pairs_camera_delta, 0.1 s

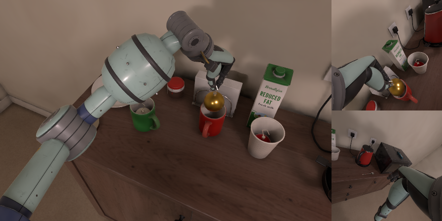R 204 272 161, 2 64 77, 95 -26 19, 96, tips 15 -12 123, 21 106 124, 4 106 125, -13 107 122. L 134 -68 688, 1 65 76, -81 45 -37, 0, tips 15 -39 124, 17 -50 125, 6 -44 67, -10 -41 59. Camera 1561, -2 -64 -77

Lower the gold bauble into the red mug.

R: position x=-1 y=+0 z=+0 | L: position x=+9 y=-9 z=+9 rotation rx=+0.7 ry=+0.3 rz=+0.0 thumb thumb_x=+1 thumb_y=-5 thumb_z=-1 index index_x=+0 index_y=+4 index_z=-1 middle middle_x=+0 middle_y=+0 middle_z=+1 ring ring_x=+0 ring_y=+0 ring_z=+0
